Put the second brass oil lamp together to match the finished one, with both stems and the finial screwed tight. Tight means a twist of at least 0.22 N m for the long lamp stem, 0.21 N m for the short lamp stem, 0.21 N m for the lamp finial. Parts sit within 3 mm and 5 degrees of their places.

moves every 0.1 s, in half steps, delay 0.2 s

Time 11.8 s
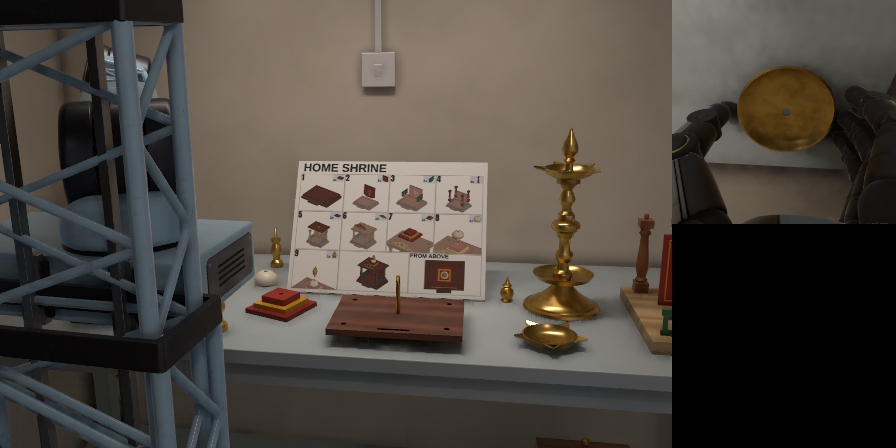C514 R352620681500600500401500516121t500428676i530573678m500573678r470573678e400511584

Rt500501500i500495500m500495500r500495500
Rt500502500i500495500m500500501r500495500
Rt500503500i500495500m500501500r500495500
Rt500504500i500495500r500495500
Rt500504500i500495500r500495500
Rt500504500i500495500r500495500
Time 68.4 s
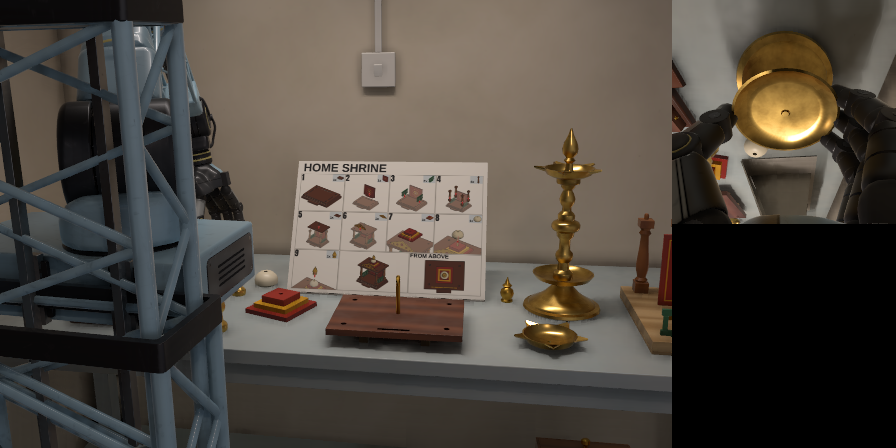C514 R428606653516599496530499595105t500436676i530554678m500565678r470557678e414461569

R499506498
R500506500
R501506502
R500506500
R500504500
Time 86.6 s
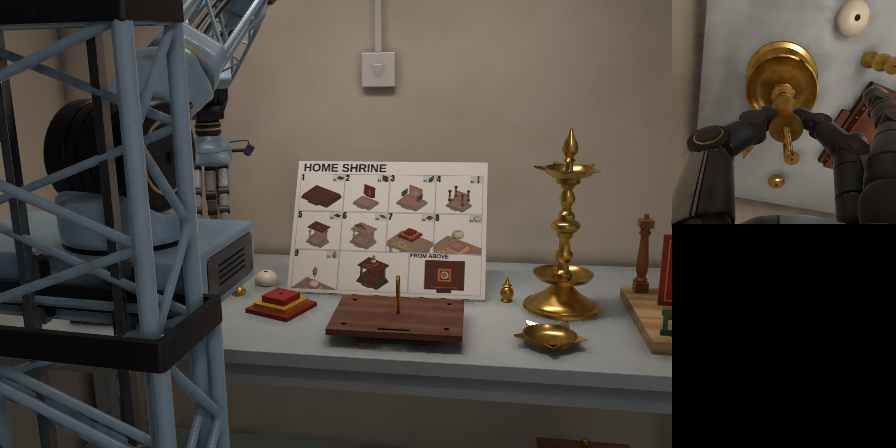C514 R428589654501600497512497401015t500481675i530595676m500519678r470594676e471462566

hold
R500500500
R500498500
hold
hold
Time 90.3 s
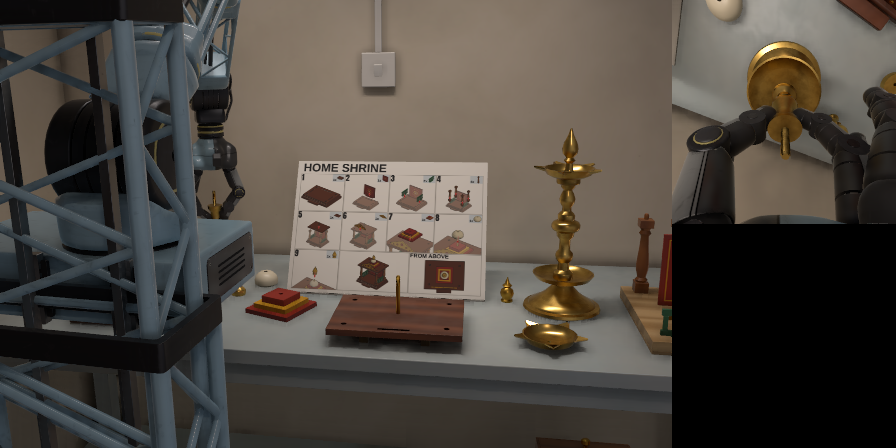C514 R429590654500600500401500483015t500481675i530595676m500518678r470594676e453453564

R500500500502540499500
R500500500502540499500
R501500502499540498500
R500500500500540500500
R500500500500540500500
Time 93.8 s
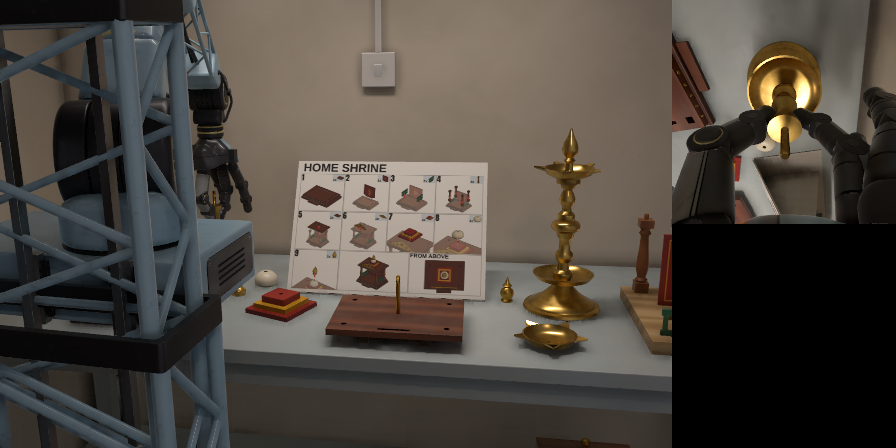C514 R428591653500600500546500589015t500480675i530595676m500518678r470594676e425450563

R500502500498542501500
R500502500500542500500
R500500500500540500500
R498500501500540500500
R498500501500540500500
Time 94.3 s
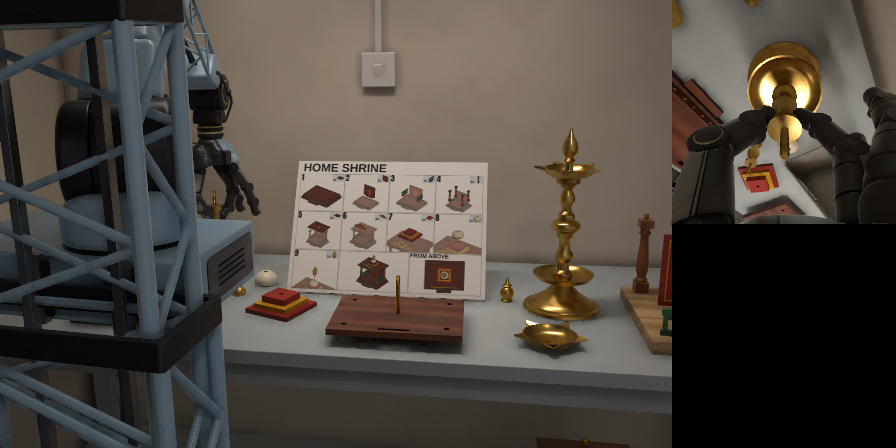C514 R428591654500600500575500566015t500481675i530595676m500519678r470594676e420451562

R497500499500540500500
R498500501500540500500
R498500501500540500500
R498500501500540500500
R498500501500540500500
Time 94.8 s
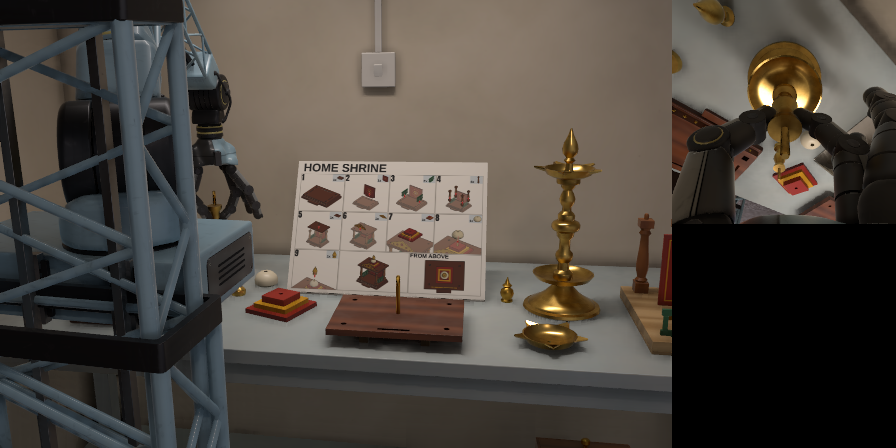C514 R428591654500600500594500534015t500481675i530595676m500519678r470594676e415451562

R499500503500540500500
R499500503500542500500
R498500501500542500500
R498500501500540500500
R500500500500540500500
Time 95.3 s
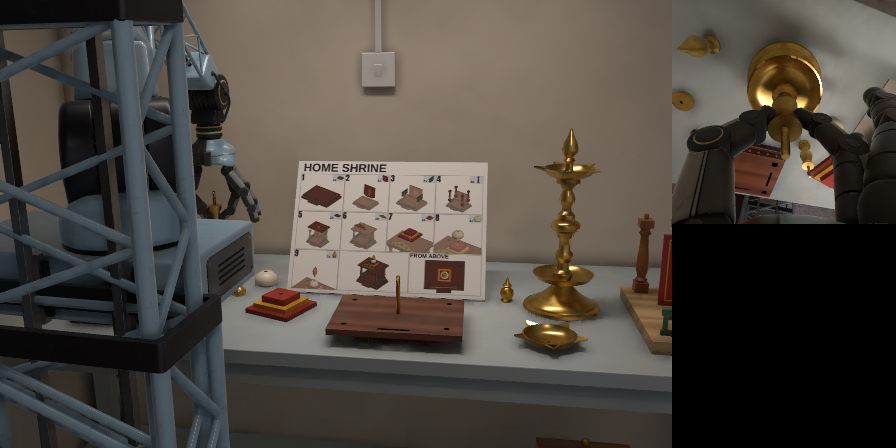C514 R428591654500600500600500497015t500481675i530595676m500519678r470594676e410453562

R499500498500540500500
R497500499500540500500
R498500501500540500500
R498500501501540502500
R498500501501540502500
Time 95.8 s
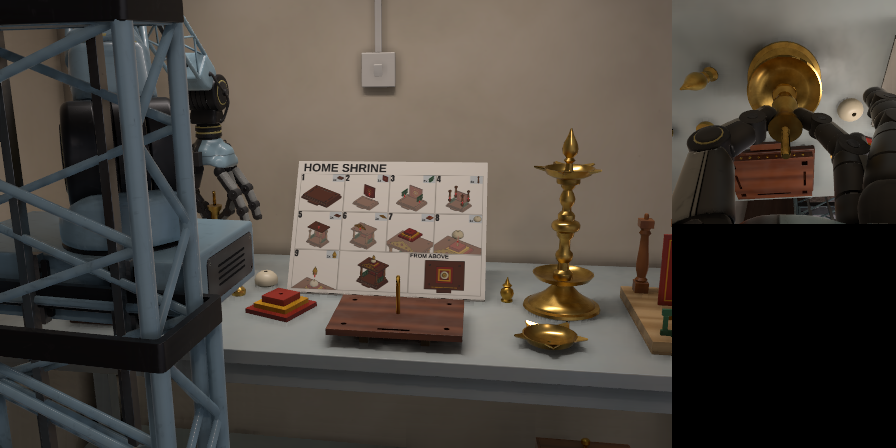C514 R428591654500600500592500462015t500481675i530595676m500519678r470594676e405455562

R500500500500540500500
R500500500500540500500
R498500501500540500500
R498500501500540500500
R498500501500542500500
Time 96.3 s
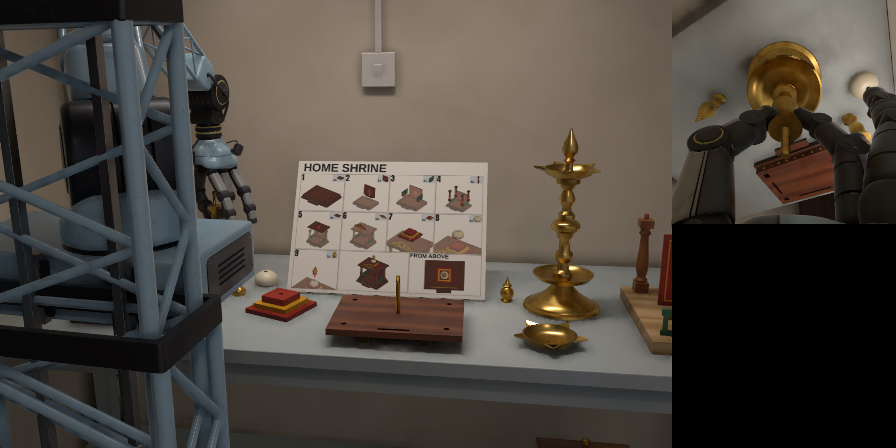C514 R428591654500600500573500431015t500481675i530595676m500519678r470594676e401457562

R500500500500542500500
R500500500501540502500
R500500500501540502500
R500500500500540500500
R500500500500534500500
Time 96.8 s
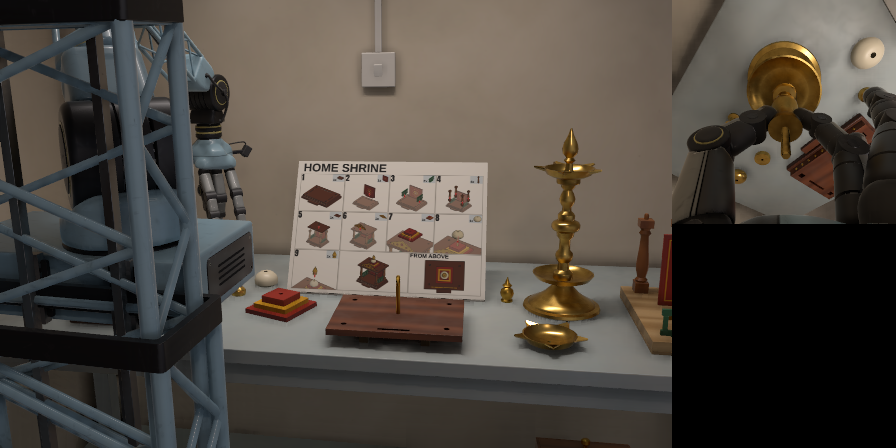C514 R428591654500600500542500409015t500481675i530595676m500519678r470594676e397459562

R499500498500528500500e481512498
R499500498500516500500
hold
hold
R499502498t500511495m500484494
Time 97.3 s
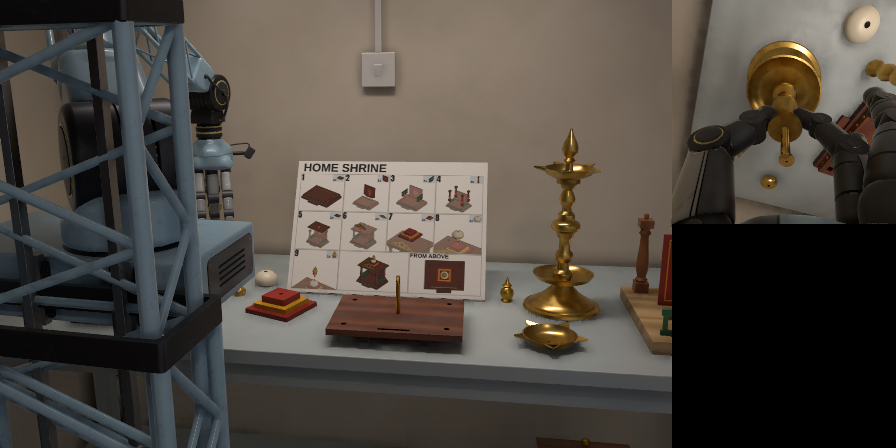C514 R428591654500600500519500402015t500481675i530595676m500519678r470594676e393461562

Rt500504498m500494498
Rt500499500m500501500
hold
Rm500501500
Rt500499500
Rt500497500m500503500
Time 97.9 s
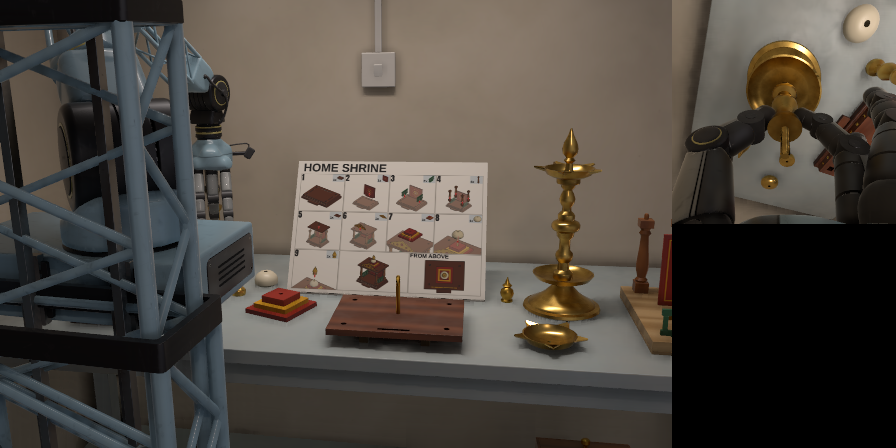C514 R428591654500600500520500402019t500479675i530595676m500521679r470594676e393461562

Rt500492500i500510495m500507500r500510495
R500500500t500488500i500517491m500509500r500517491
Rt500488500i500517490m500510499r500520488
Rt500489500i500516489m500510499r500516489
Ri500514490m500507500r500513490
Ri500511492r500509493
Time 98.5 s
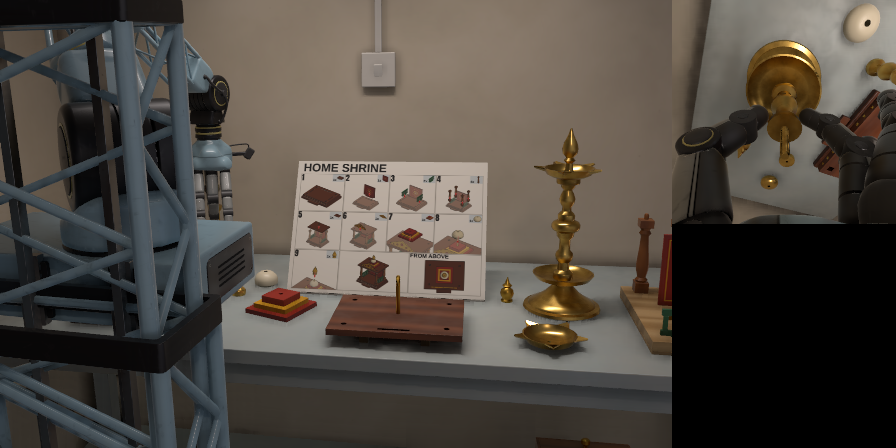C514 R428591654500600500520500402041t500467676i530611667m500531678r470612667e393461562

Ri500506495r500506495
hold
Ri500502498
hold
hold
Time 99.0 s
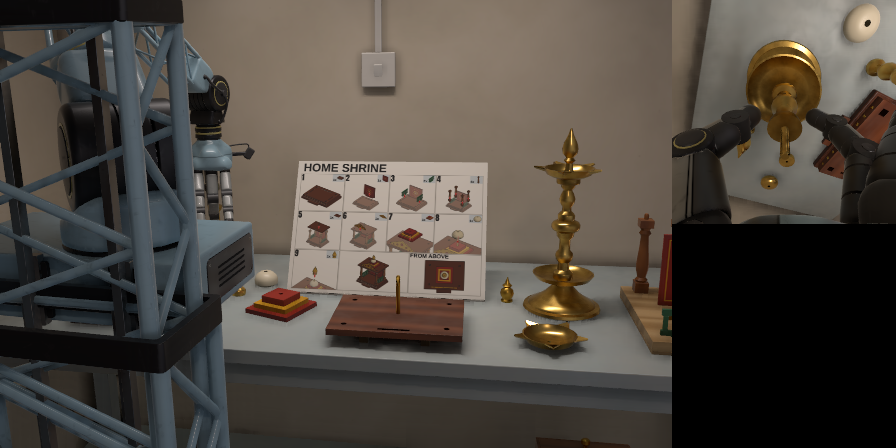C514 R428591654500600500520500402051t500461676i530622659m500536678r470624657e393461562

R500500500500496500500
R500500500500476500500
R501500502500452500500
R503500501500428500500
R502500499500410500500
R499500498501402502500
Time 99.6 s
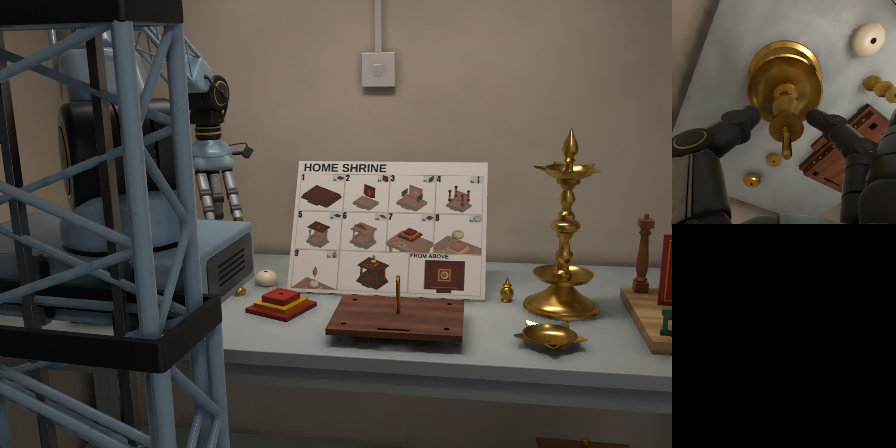C514 R428591655500600500549500413051t500461676i530623659m500536678r470624657e397459562

R501500497501402502500
R502502499500402500500
R500502500500402500500
R500502500500402500500
R502502499500402500500
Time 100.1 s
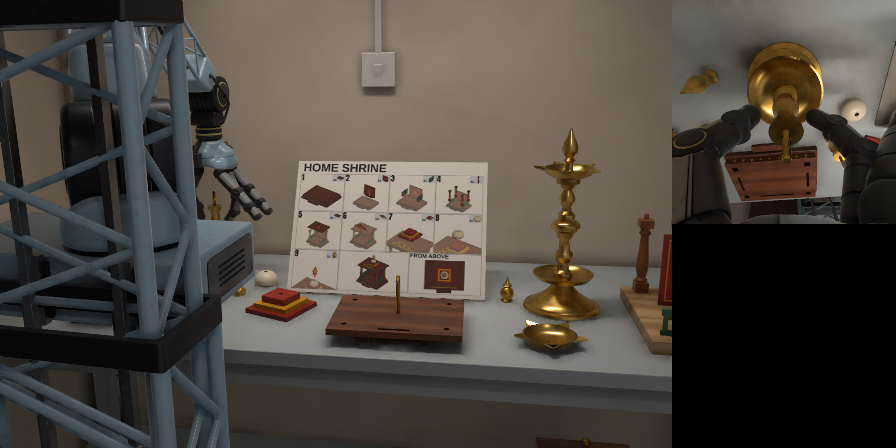C514 R428592654500600500599500484051t500461676i530623659m500536678r470624657e408454562

R500502500500402500500
R500502500500402500500
R502504499498402501500
R502504499498400501500
R503504501499398503500
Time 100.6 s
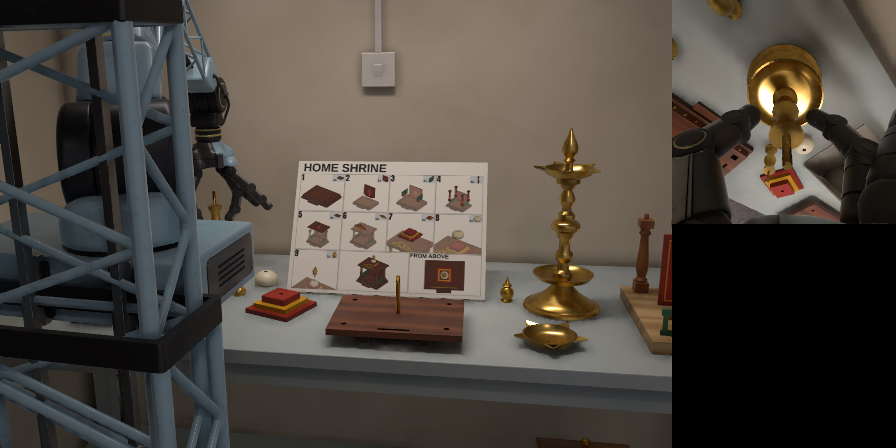C514 R428593654501600500574500567051t500461676i530623659m500536678r470624657e420452563

R502502499501398502500
R502502499500398500500
R499502498500396500500
R500502500500396500500
R503502501500398500500
